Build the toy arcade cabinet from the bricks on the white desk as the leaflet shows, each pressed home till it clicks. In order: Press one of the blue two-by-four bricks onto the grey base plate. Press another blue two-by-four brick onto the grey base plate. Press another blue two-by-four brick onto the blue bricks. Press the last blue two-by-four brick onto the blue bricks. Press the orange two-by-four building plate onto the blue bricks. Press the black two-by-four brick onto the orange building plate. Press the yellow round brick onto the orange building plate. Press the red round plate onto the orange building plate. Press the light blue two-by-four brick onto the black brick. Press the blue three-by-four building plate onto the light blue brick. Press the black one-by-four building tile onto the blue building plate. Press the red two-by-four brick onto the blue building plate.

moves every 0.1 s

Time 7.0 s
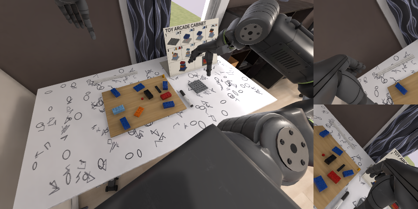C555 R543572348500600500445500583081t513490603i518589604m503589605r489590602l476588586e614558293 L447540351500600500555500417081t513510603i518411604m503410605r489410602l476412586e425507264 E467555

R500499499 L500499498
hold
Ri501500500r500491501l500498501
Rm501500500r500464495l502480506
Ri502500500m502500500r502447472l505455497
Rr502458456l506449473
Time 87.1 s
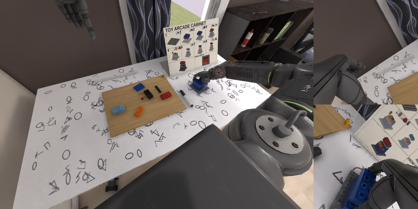C555 R568634387500600500455500589073t513497604i520583605m506582605r492534555l482533550e607553308 L447539351500600500555500417081t513510603i518411604m503410605r489410602l476412586e424507264 E467555

hold
hold
Rt500499500
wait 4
R498495500500497500500
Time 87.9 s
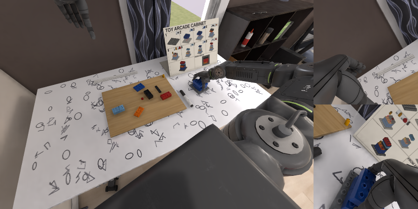C555 R568634387500600500455500589081t512491604i520588605m506588605r492534555l482533550e607553308 L447539351500600500555500417081t513510603i518411604m503410605r489410602l476412586e424507264 E467555

R497492500500495500500
R496490500500493500500
R496491499500493500500
R496493499
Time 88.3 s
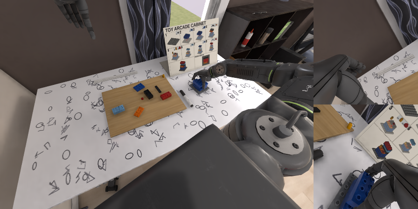C555 R567631387500600500449500586081t512491604i520588605m506588605r492534555l482533550e607553308 L447539351500600500555500417081t513510603i518411604m503410605r489410602l476412586e424507264 E467555

R498496499501497500500
R499498499
hold
hold
Rt500503501i500496501m500497500
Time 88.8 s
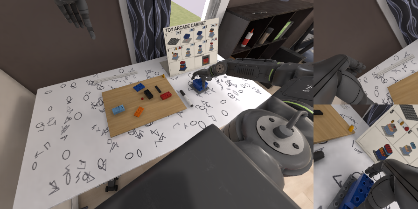C555 R566631388500600500447500585081t512491604i520588605m506588605r492534555l482533550e607553307 L447539351500600500555500417081t513510603i518411604m503410605r489410602l476412586e424507264 E467555

Rt500505501i500494501m500495500
Ri500494500
Rt500505500i500496500m500495500
Rt500504500i500496500m500495500
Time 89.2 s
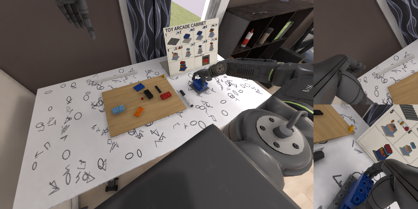C555 R566631388500600500447500585071t513497605i520580605m506581605r492534555l482533550e607553307 L447539351500600500555500417081t513510603i518411604m503410605r489410602l476412586e424507264 E467555

Rt500504500i500495500m500495500
Rt500504500m500495500
Rt500504500i500496500m500495500
Rt500504500i500496500m500495500
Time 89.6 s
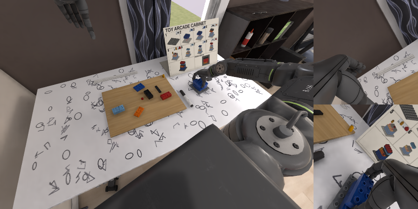C555 R566631388500600500447500585061t513501605i520575605m506575605r492534555l482533550e607553307 L447539351500600500555500417081t513510603i518411604m503410605r489410602l476412586e424507264 E467555

Rt500499500i500501500m500495500
Rt500509500i500497500
Rt501527498i499488500m500489498r500500498l500500498
Rt503543492i499480498m499482496
Rt503545490i499478498m499479495r500500497l501500498
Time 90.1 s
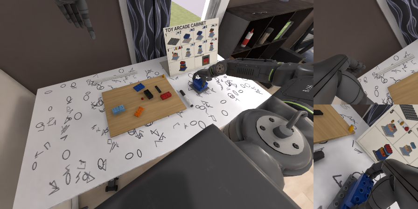C555 R566631388500600500447500585058t513504605i520574605m505574605r492534554l482533548e607553307 L447539351500600500555500417081t513510603i518411604m503410605r489410602l476412586e424507264 E467555

Rt503545488i498476497m499477494l501500498
Rr500500498
Rr500500498l500500498
Rr500500498l500500498
hold
Rr500500498l500501498
hold
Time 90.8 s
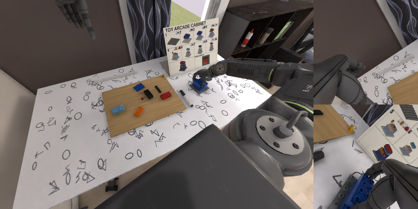C555 R566631388500600500447500585057t513504605i519574605m505574605r492534550l482533545e607553307 L447539351500600500555500417081t513510603i518411604m503410605r489410602l476412586e424507264 E467555

R499498498500499501500
R499496498499498501500r500501499l500501499
R499495497499497502500
R501496496
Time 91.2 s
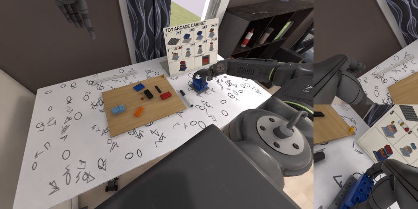C555 R566630387499600499446500584057t513504605i519574605m505574605r492534548l482534543e607553307 L447539351500600500555500417081t513510603i518411604m503410605r489410602l476412586e424507264 E467555

R503498495
R504500495i499476497r500501499
R503500495
R502500497
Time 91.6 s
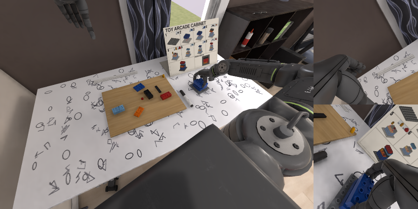C555 R567630386498600499445500583057t513504605i519574605m505574605r492535548l482535543e608553306 L447539351500600500555500417081t513510603i518411604m503410605r489410602l476412586e424507264 E467555

hold
hold
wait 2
R499499498
R499500497
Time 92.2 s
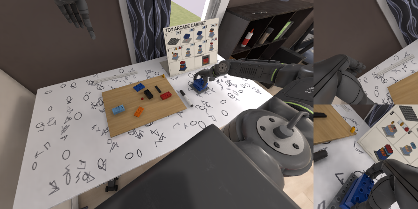C555 R568630386498600499445500583057t513504605i519574605m505574605r492535547l482535543e608553306 L447539351500600500555500417081t513510603i518411604m503410605r489410602l476412586e424507264 E467555

R500501497
R500502498
R500503499
R500504499
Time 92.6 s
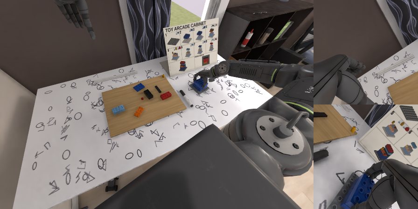C555 R568631386498600499445499583057t513504605i519574605m505574605r492535547l482535543e608553306 L447539351500600500555500417081t513510603i518411604m503410605r489410602l476412586e424507264 E467555

R500505498
R500505498
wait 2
R500503498
R501501498
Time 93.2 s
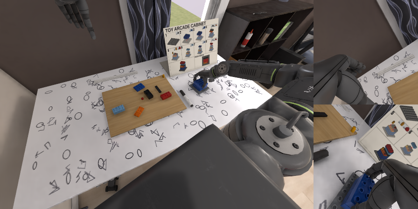C555 R568631386498600500445499583057t512504605i519574605m505574605r492535547l482535543e608553307 L447539351500600500555500417081t513510603i518411604m503410605r489410602l476412586e425507265 E467555

R500501499
hold
R500502500
hold
R499504501
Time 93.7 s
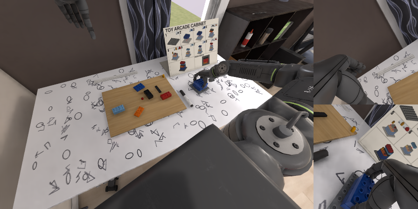C555 R568631386498600499445499583057t513504605i520574605m505573605r492535547l482535543e608553307 L447539351500600500555500417081t513510603i518411604m503410605r489410602l476412586e425507265 E467555

R499505501
hold
Rt502545488i499478497m500479495r500501499l500501500
hold
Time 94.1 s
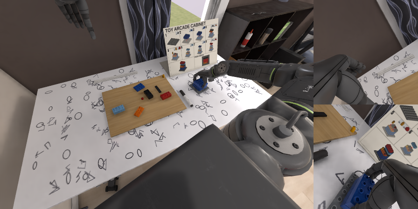C555 R568631387498600499445499583057t513503604i520573605m505573605r492536547l482535543e607553308 L447539351500600500555500417081t513510603i518411604m503410605r489410602l476412586e425507265 E467555

hold
R500502499
R500500499
R500497499
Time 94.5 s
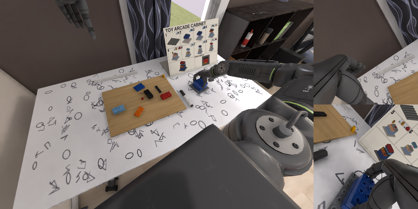C555 R568631387498600499445500583057t511503604i520572605m506573605r492536547l482535543e607553307 L447539351500600500555500417081t513510603i518411604m503410605r489410602l476412586e425507265 E467555

R500495499
hold
R500497498t505546488
hold
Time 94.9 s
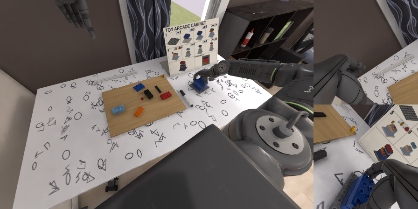C555 R568630386498600499445500583057t510503604i520572605m506573605r492536547l482535543e608553306 L447539351500600500555500417081t513510603i518411604m503410605r489410602l476412586e424507264 E467555

hold
hold
R500500499
R500501498t507546488
R500501498
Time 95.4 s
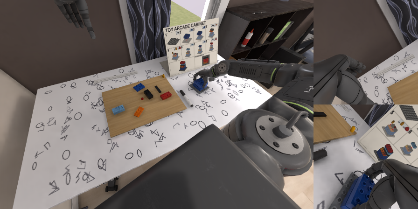C555 R568631386498600499445500583057t511503604i520573605m506573605r492536547l482535543e608553306 L447539351500600500555500417081t513510603i518411604m503410605r489410602l476412586e424507264 E467555

R500501499
R500501499
hold
hold
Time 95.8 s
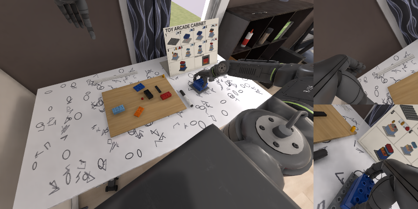C555 R568631387498600499445500583058t512503604i520573605m506573605r492536547l482535543e607553307 L447539351500600500555500417081t513510603i518411604m503410605r489410602l476412586e424507264 E467555

Rt503536494i498483498m499484497
Rt501513500i499494500m500494500
Rt500499500i500501500m500501500
Rt500499500m500501500
Rt500499500i500502500m500502500
Rt500499500i500502500m500502500
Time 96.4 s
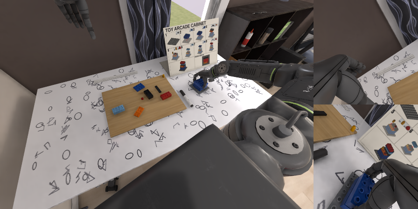C555 R568632386498600499445500583063t512500604i520575605m506575605r492536547l482535543e607553307 L447539351500600500555500417081t513510603i518411604m503410605r489410602l476412586e424507264 E467555

Rt500495500i500505500m500505500r500499501l500499501
Rt500492500i500510500m500510500l500500502
Ri500507500r500498505l500499503
Rt500498500i500505500r500499504l501497503
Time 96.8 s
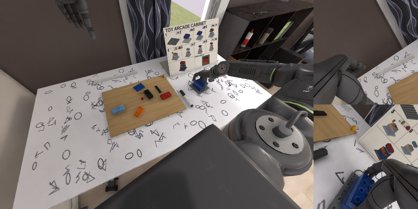C555 R568632386498600499445500583080t512492604i520584605m506585605r492534550l482534545e607553307 L447539351500600500555500417081t513510603i518411604m503410605r489410602l476412586e424507264 E467555

Rl501498504
R500497499r500500502
R500495499l500500502
R499491498r500500502
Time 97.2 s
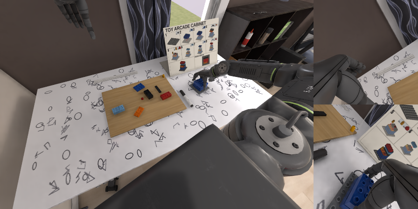C555 R568631387498600499445500583080t512493604i520586605m506586605r492534553l482533549e607553307 L447539351500600500555500417081t513510603i518411604m503410605r489410602l476412586e424507264 E467555

R499487498m499500500l500500501
R499484498r500500502l500500501
R499484499
R499488499
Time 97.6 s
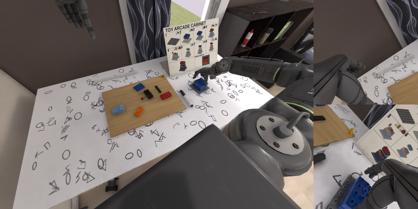C555 R568626386498600499445500583080t512493604i520586605m505586605r492534555l482533550e609553305 L447539351500600500555500417081t513510603i518411604m503410605r489410602l476412586e424507264 E467555

hold
hold
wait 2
Rt500506500i500496500m500494500
R500499499500499499500t500512500i500490500m500488500
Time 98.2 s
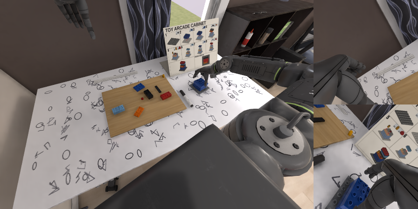C555 R568625386498600499445500583077t512495605i520584606m505584605r492534555l482533550e609553305 L447539351500600500555500417081t513510603i518411604m503410605r489410602l476412586e424507264 E467555

Rt500512500i500490500m500488500
R500498498t500510499i500490499m500488500
Rt500512500i500490500m500488500
R501498497501499500500t500513500i500489500m500488500
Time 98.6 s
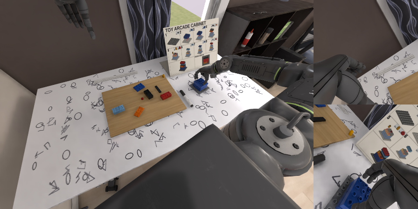C555 R568625386499600499444500583047t512509604i520570605m505568605r492534555l482533550e609553304 L447539351500600500555500417081t513510603i518411604m503410605r489410602l476412586e424507264 E467555

Rt500512500i500488500m500488500
R500499498501499499500t500510500i500488500m500488500
R500499498500499499500t500510500i500487500m500488500
Rt500510500i500489500m500495500
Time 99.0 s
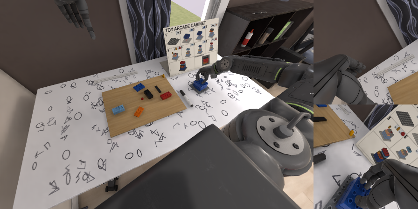C555 R568625386500600500443500582018t512523605i520555606m505552605r492534555l482533550e609553304 L447539351500600500555500417081t513510603i518411604m503410605r489410602l476412586e424507264 E467555

R500499498500499500500t500503500i500493500m500495500
R501500498t500504500
R500501498500499500500t501509497i499495498m500495498
R500501498t500502500i500499500m500499500
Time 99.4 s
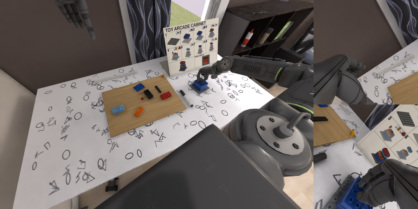C555 R569625386500600500442500582004t513531604i520547605m505547605r492534555l482533550e609553304 L447539351500600500555500417081t513510603i518411604m503410605r489410602l476412586e424507264 E467555

R499502498t500500501
R500503498t500498501
R500504498
R500507498i500501500
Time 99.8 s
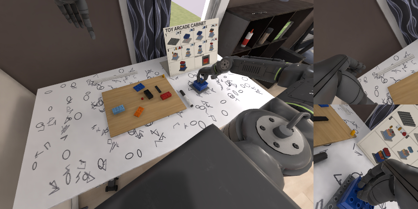C555 R568626386499600500442500581003t513531604i520547605m505547605r492534555l482533550e609553305 L447539351500600500555500417081t513510603i518411604m503410605r489410602l476412586e424507264 E467555

R501510498500500499500m501501500
R501513498
R502515497i500502500m501502501
R502516497t499500500m500503501
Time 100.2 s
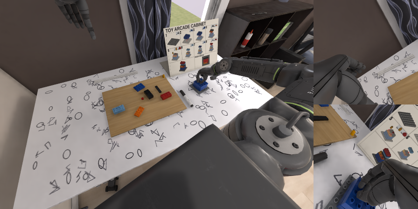C555 R568627387499600501442499581002t513531604i520546604m505545604r492534555l482533550e609553306 L448539351500600500555500417081t513510603i518411604m503410605r489410602l476412586e425507265 E467555

Ri500503501m500504502
Ri501504502m500505503 L501500501
Rt500502499i501506502m500504502
Rt501509497i500502501m500500501r500500499l500500499
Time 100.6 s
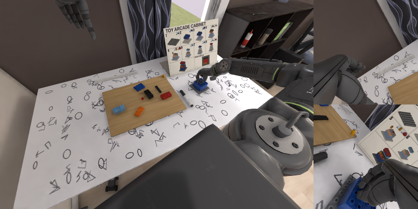C554 R568627387499600501442498582002t513531604i519546603m505545603r492534555l482533550e609553307 L447539351500600500555500417081t513510603i518411604m503410605r489410602l476412586e425507266 E467555

Rt501515495i500499500m500497499r500500497l501500498
Rt502521491i499495499m500494497
R502512497t503524489i499493498m499493496r500500498l501500498
R502509498t503521490i499494498m500496498r500500498l500500498
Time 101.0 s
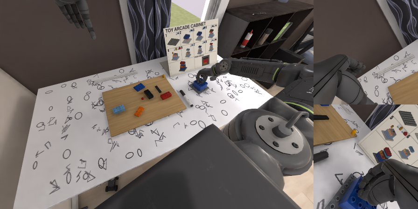C554 R569628387500600501442499582000t513537602i519544603m505540600r492534552l483533548e609553307 L447539351500600500555500417081t513510603i518411604m503410605r489410602l476412586e425507266 E467555

R501502500t501512495i500498500m500500501r500500498l500500498
R500498500t500506498i500500501m500503503r500500498l500500498
R500494500t500501500i500502501m500505504l500501499e501502496
R500490500t500502500r499501499
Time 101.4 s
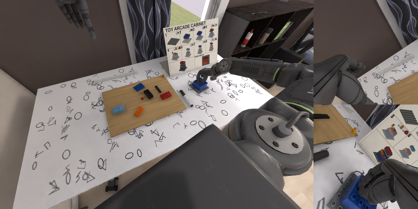C555 R568628386500600500442500581000t514537603i519546604m505541602r492534550l482533545e609553305 L447539351500600499555500417081t513510603i518411604m503410605r489410602l476412586e425507265 E467555

R500490499t500502499i500501500
R500492498t499494502i501501501m501505502r500500504l500499503
Rl500499503
hold
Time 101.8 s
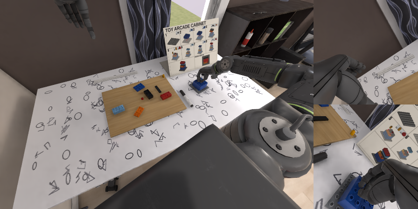C555 R569625386500600500442500581002t513533604i520548605m505547605r492534553l482533548e609554304 L447539351500600500555500417081t513510603i518411604m503410605r489410602l476412586e424507264 E467555

R499499499m500501500r500500502l500500501
Rl500500502
R499498499t500497500i500502500m500502500r500500502
R500495499t500491500i500508500m500508500
R499490498t500487500i500513500m500513500
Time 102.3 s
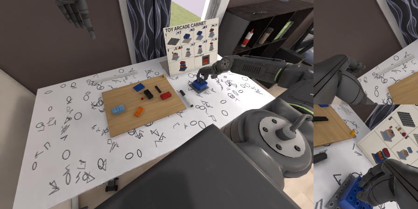C555 R568625386500600500442500581010t513528605i520551605m506551605r492534555l482533550e609553304 L447539351500600500555500417081t513510603i518411604m503410605r489410602l476412586e424507264 E467555

R493486495t500483500i500516500m500516500
R485484492t500482500i500517500m500517500
R472487486500503500500t500482500i500518500m500517500
R460491480500507500500t500482500i500518500m500518500
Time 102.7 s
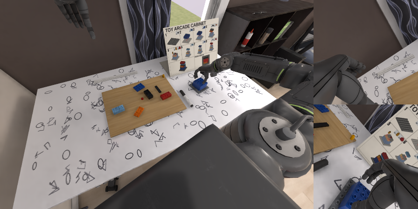C555 R564621384500600500443500582052t513507605i520572605m506572605r492534556l482533550e610553302 L447539351500600500555500417081t513510603i518411604m503410605r489410602l476412586e424507264 E467555

R450497475500512500500
R445500472500516500500t500493499
R443502471500519501500
R443501471501521501500
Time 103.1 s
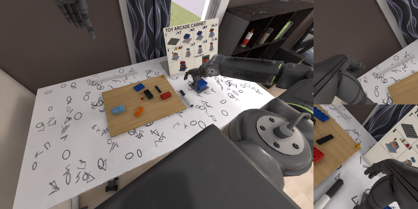C555 R548620375501600499456501590077t513495605i520584605m506584605r492534556l482533550e609552305 L447539351500600500555500417081t513510603i518411604m503410605r489410602l476412586e425507264 E467555

R445499472501522501500
R447498473501522501500
R449498473501523501500e467498541
R450499472500523500500
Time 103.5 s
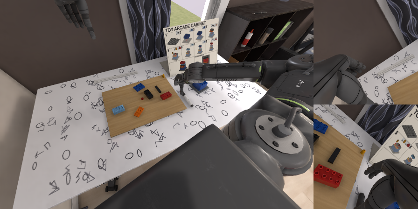C555 R530621366500600500480500598078t513494604i520584605m506584605r492534556l482533550e601553315 L447540351500600500555500417081t513510603i518411604m503410605r489410602l476412586e425507264 E467555

R451500471500523500500e451496548
R450502470499522500500e442493549
R450502471500521501500e425473550 Le502501501
R451502473500520500500e409454546
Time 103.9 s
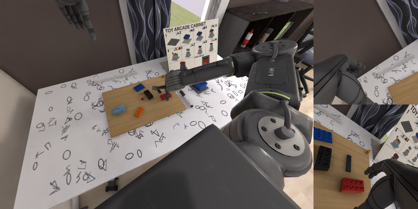C555 R513622356499600499506501600078t513494604i520584605m506584605r492534556l482533550e583551331 L447540351500600500555500417081t513510603i518411604m503410605r489410602l476412586e424507264 E467555

R452500475501521499500e396445537
R450500477501521498500e390451523
R447499476500520499500e393462509
R446500474500518500500e400471497
